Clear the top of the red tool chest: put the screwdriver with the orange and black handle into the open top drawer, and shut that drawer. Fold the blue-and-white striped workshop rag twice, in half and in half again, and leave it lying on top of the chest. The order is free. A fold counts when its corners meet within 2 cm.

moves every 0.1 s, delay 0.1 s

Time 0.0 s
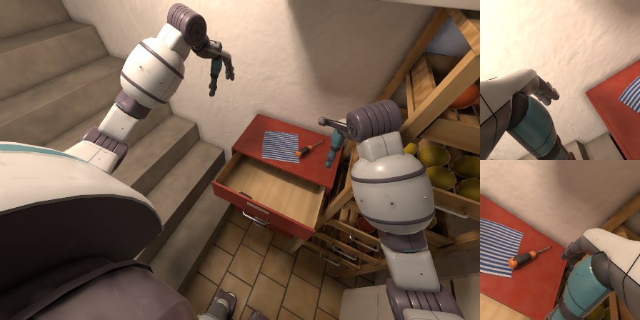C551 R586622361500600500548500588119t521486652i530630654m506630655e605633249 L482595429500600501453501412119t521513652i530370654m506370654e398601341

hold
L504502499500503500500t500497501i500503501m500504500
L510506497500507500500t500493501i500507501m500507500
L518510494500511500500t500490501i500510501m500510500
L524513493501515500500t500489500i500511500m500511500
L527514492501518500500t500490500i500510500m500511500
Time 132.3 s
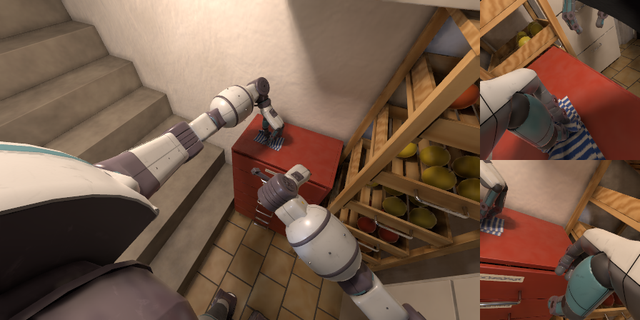C551 R554656347513596526579474555040t521528653i530588655m506588654e599643234 L540662418501600499422501563000t521455653i532438655m505441654e453606353

L502470499
L504470499499500499500
L510476497498498496500
L518483494496495492500
L524491491494493488500
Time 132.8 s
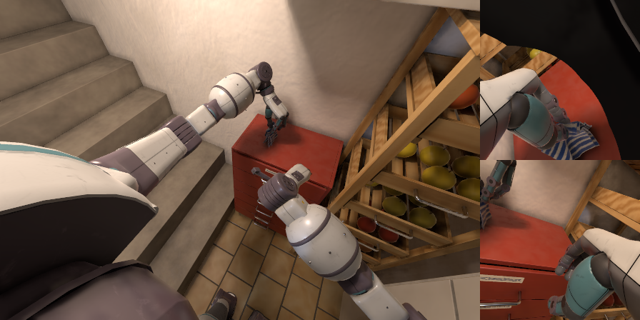C551 R554656347513596526579474555040t521528653i530588655m506588654e599643234 L544646418505600498421506561000t521455653i532438655m505441654e452604355

L528495490494493486500
L529498489494493486500e503516489
L528499489494493487500
L522499492496494489500
L517500494497495491500
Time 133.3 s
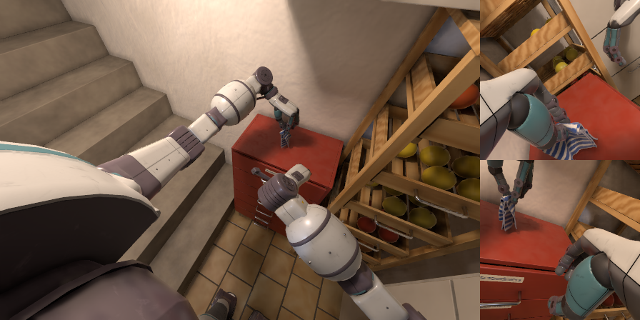C551 R554656347513596526579474555040t521528653i530588655m506588654e599643234 L560642412529595489418531549000t521454653i532438655m505441654e455611350

L510499496498497495500
L503500498499499498500
L500501500
hold
hold
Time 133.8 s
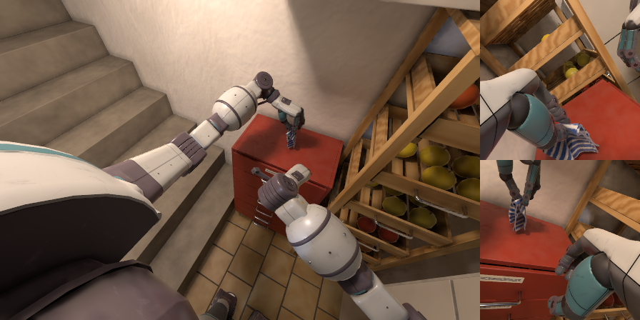C551 R554656347513596526579474555040t521528653i530588655m506588654e599643234 L564642411535593488419537545000t521454653i532438655m505441654e455613348

hold
hold
hold
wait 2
L494500502501500504500
L487500504503500508500
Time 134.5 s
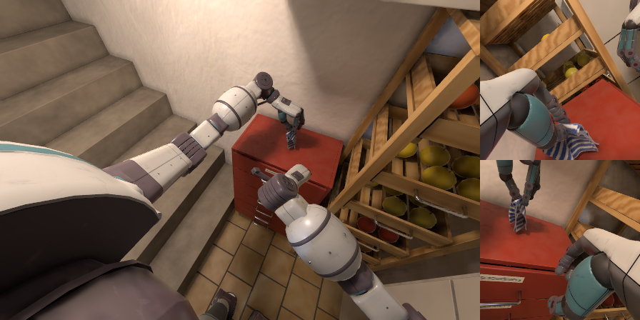C551 R554656347513596526579474555040t521528653i530588655m506588654e599643234 L564642411535593488419537545000t521454653i532438655m505441654e455613348

L480498506504500512500
L475499506505500515500
L473499508505500517500
L472499509505500517500
L472499509506500518500
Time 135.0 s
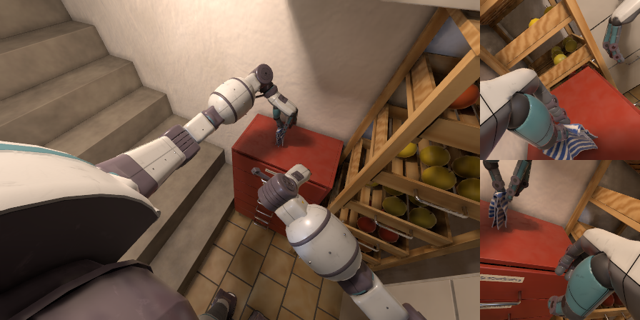C551 R554656347513596526579474555040t521528653i530588655m506588654e599643234 L552642414513599496413514547000t521454653i532438655m505441654e450608352

L473499508506500518500
L475500507505500517500
L480502506505500515500
L492507502504500511500
L503511499502500508500
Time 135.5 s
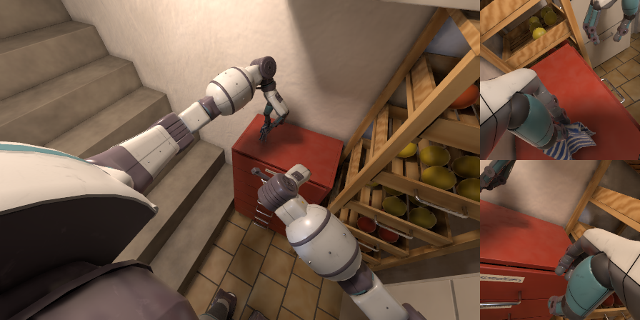C551 R554656347513596526579474555040t521528653i530588655m506588654e599643234 L537642419483598506413482547000t521454653i532439655m505441654e446600357

L512512496501500506500
L517509495502500504500
L519507493502500503500
L518506493501500503500
L519506493501500503500
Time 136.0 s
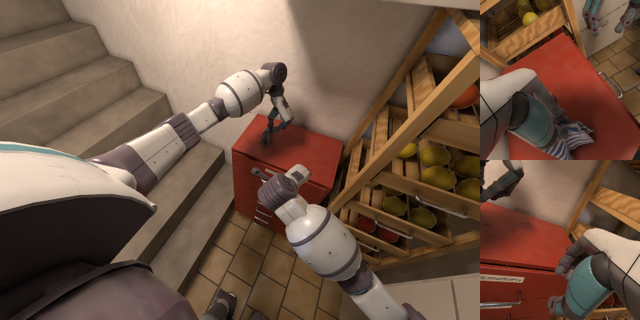C551 R554656347513596526579474555040t521528653i530588655m506588654e599643234 L542647417473596509416472546000t521454653i532439655m505441654e452600357

L519506494501500503500
L519506494501501502500
L516506495501500502500
L509504497
hold
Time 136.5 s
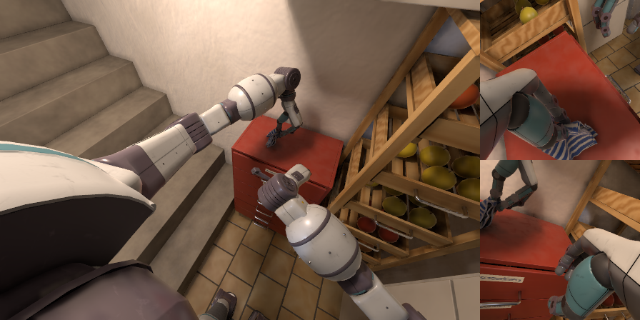C551 R554656347513596526579474555040t521528653i530588655m506588654e599643234 L552651413468594510417467545000t521454653i532439655m505441654e463600357

L499500500
hold
L500500500
hold
hold
hold
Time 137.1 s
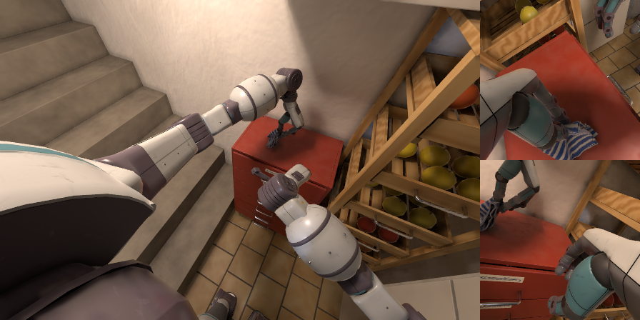C551 R554656347513596526579474555040t521528653i530588655m506588654e599643234 L552651413468594510417467545000t521454653i532439655m505441654e463600357

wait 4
L506505498501500501500
L512509496501500502500
L516512494501501503500
R501500500 L517511494501500503500
L516511495501500502500
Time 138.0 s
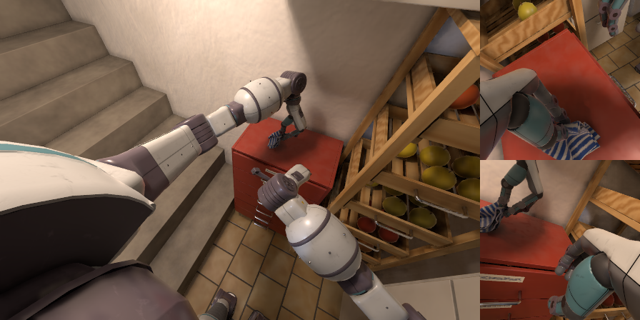C551 R554656347513596526579474555040t521528653i530588655m506588654e599643234 L557655412465593512419464545000t521454653i532439655m505441654e469600356

L515511495501500502500
L515511495501500502500
L516511495501500502500
L516510495501500502500
L515509494
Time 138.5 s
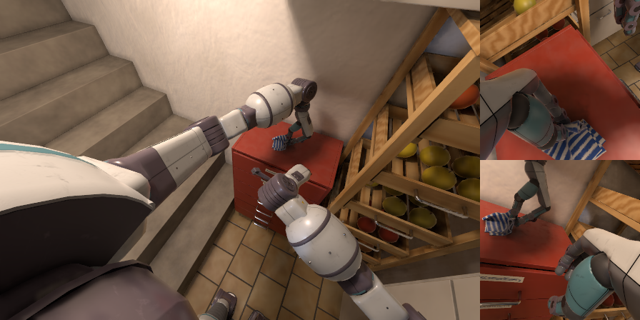C551 R554656347513596526579474555040t521528653i530588655m506588654e599643234 L565661409461591512420460544000t521454653i532439655m505441654e478600354

L513507495501500501500
L511505496
L507502498
hold
hold
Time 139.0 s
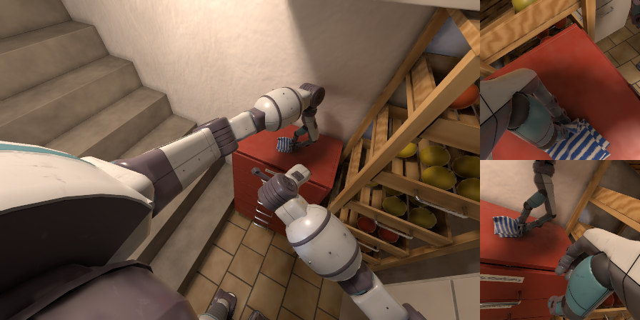C551 R554656347513596526579474555040t521528653i530588655m506588654e599643234 L571663407460591513421458544000t521454653i532439655m505441654e483600352

hold
L502500499501500504500
L504500499503500508500
L508500498504501512500
L508500498505500516500
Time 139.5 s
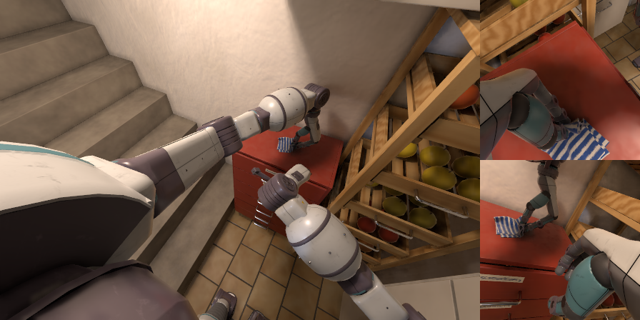C551 R554656347513596526579474555040t521528653i530588655m506588654e599643234 L572663407451585516425449543000t521454653i532439655m505441654e489597352

L509500497506500517500
L508500497506500516500
L507500497504500512500
L506500498503500508500
L507500498502500504500
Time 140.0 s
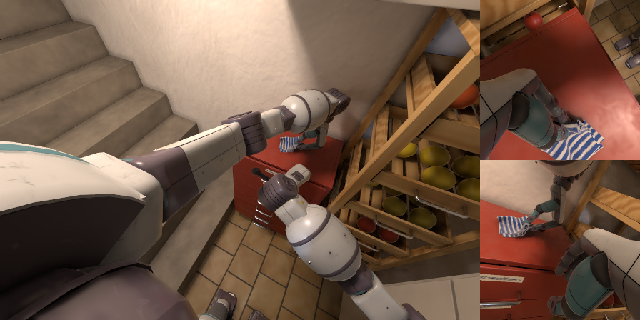C551 R554656347513596526579474555040t521528653i530588655m506588654e599643234 L574663406432570522440430538000t521454653i532438655m505441654e505590348

L507501497
L505501498
hold
hold
hold
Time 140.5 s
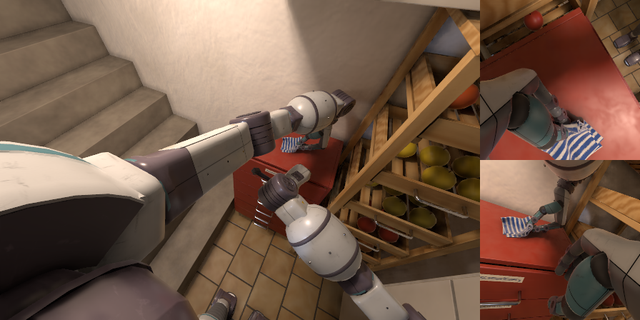C551 R554656347513596526579474555040t521528653i530588655m506588654e599643234 L577663405431568522441428537000t521454653i532438655m505441654e510588346

hold
Lt500494497
Lt497515501
Lt497515501
Lt497516500
Lt498513499i499507496
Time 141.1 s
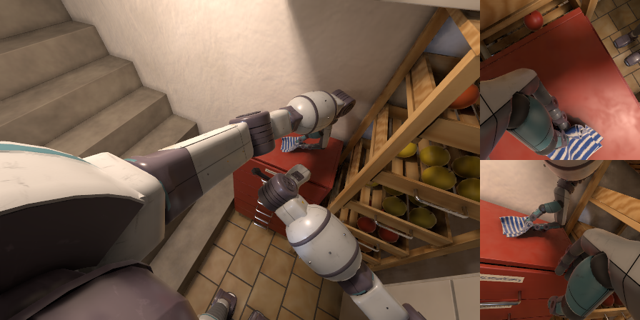C551 R554656347513596526579474555040t521528653i530588655m506588654e599643234 L577663405431569522441428537000t517468654i529452649m506447651e510588346

hold
hold
hold
hold
hold
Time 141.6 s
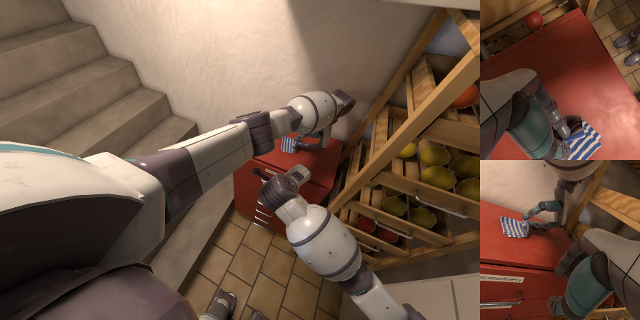C551 R554656347513596526579474555040t521528653i530588655m506588654e599643234 L577663405431569522441428537006t515481653i528459645m506449650e510588346

hold
L505499499499500498500t505480500i501486506m499483504
L510497497498500495500t506480500i501470509m499477505
L512495496498500492500t506486499i501468508m499474504
L510494496497500490500t503497500m501485502e486503507
L507490497496500488500t501501500i500485502m501491501e478506511
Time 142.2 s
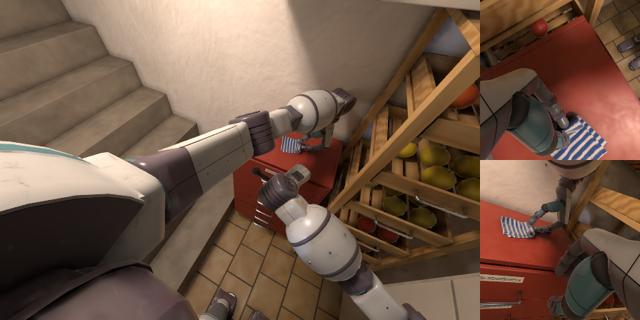C551 R554656347513596526579474555040t521528653i530588655m506588654e599643234 L580662404435573521437433539011t520463653i529434653m505428654e509589347

L503485499495500486500m501495500
L499483500494500484500m500498500
L496481502494500483500
L491485503494500483500
L487490504494500483500m500501500
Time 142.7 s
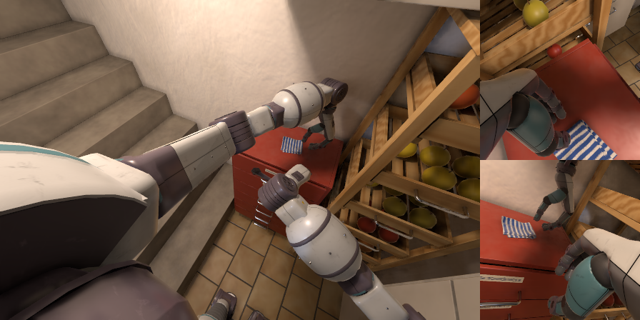C551 R554656347513596526579474555040t521528653i530588655m506588654e599643234 L583654403460591514421458544025t521464653i529420655m506419655e490595352

L483494506493500483500
L481496507493500483500
L479499507494500484500
L480500507495500485500
L483501506496500488500
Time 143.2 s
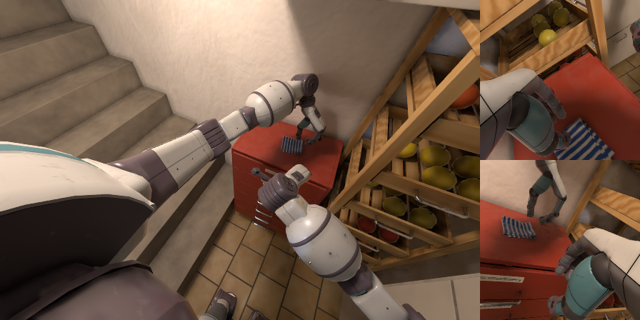C551 R554656347513596526579474555040t521528653i530588655m506588654e599643234 L576651405486599505413486547024t521464653i529420655m506420654e474603352

L488501504497500491500
L494501502
hold
hold
L504505494499500499500
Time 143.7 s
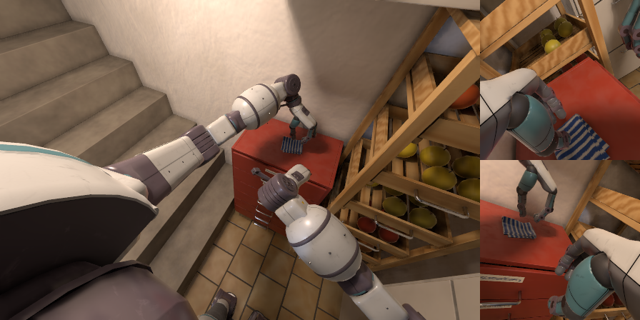C551 R554656347513596526579474555040t521528653i530588655m506588654e599643234 L571652407500600500412500548024t521464653i529420655m506420654e467608351

L507511488498500497500
L509515485498500497500
L509514486498500497500
L508512488499500497500
L506510492499500498500
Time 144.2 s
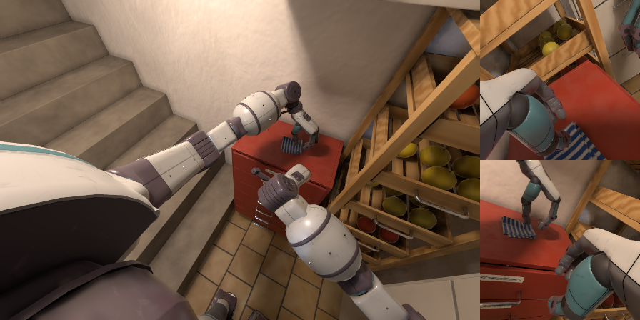C551 R554656347513596526579474555040t521528653i530588655m506588654e599643234 L575658401505600497412505547024t521464653i529420655m506420654e467613347

L505508495
L504507497
L504506498
L504504498
L504502498
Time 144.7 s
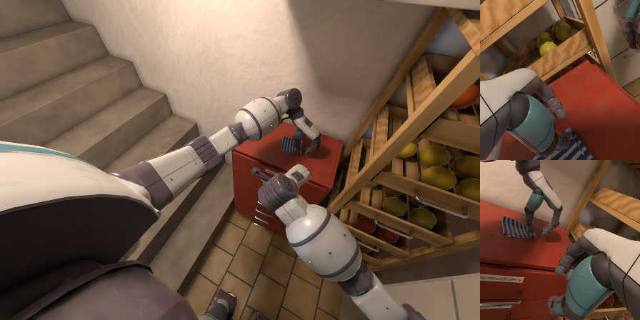C551 R554656347513596526579474555040t521528653i530588655m506588654e599643234 L578661398506600496412507547024t521464653i529420655m506420654e469614346

L504501497
L504501497
L504499498
L502496499
L500492500
